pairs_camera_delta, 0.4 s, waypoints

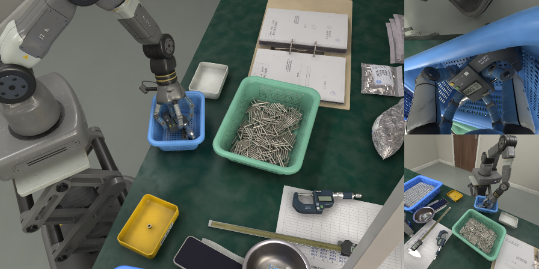R -74 -37 1094, 18 87 46, 92 -31 23, 56, tips 0 -36 123, 31 0 122, 0 34 123, -27 0 122. Camera 863, -7 -62 -78

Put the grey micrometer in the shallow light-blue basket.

position x=+0 y=+0 z=+0 rotation rx=-0.3 ry=-0.3 rz=+0.2 grip=+9 thumb thumb_x=+0 thumb_y=-5 thumb_z=+0 index index_x=+5 index_y=+0 index_z=+0 middle middle_x=+0 middle_y=+4 middle_z=+0 ring ring_x=-5 ring_y=+0 ring_z=+0
